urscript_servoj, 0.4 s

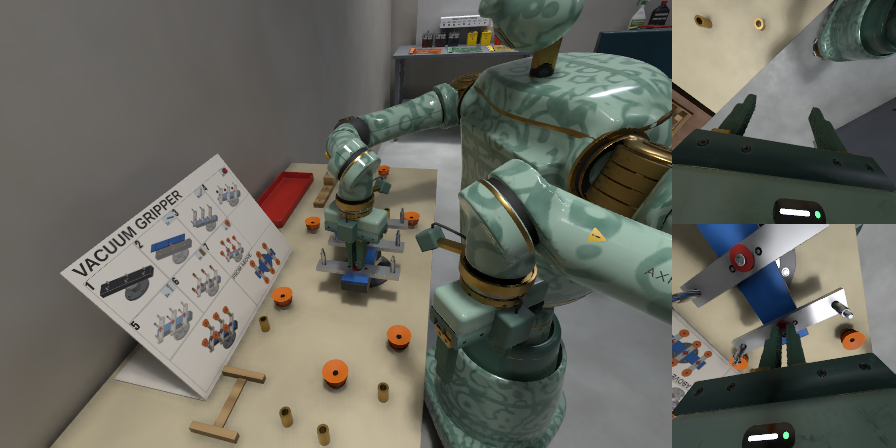R joints 89 3 -78 91 -147 128 169, 441 49 104, 1 -1 -100, -78 63 -1, 8. L joints 117 82 -92 129 145 -124 13, 361 356 182, 0 -1 -100, -98 -22 0, 74. Torso joints 285. Base. Camera 545 597 566, -10 -83 -55, -98 17 -7
servoj([1.5453, 0.0526, -1.3575, 1.5864, -2.5709, 2.2263, 2.9455]) # right
rq_move(236) # right
servoj([2.0385, 1.4323, -1.6081, 2.2446, 2.5251, -2.1631, 0.2299]) # left
rq_move(83) # left
set_torso([0.285])
set_base([0.000, 0.000, 0.0000])

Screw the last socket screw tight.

servoj([1.5407, 0.0527, -1.3570, 1.5885, -2.5756, 2.2268, 2.9587]) # right
rq_move(210) # right
set_base([0.000, 0.000, 0.0003])
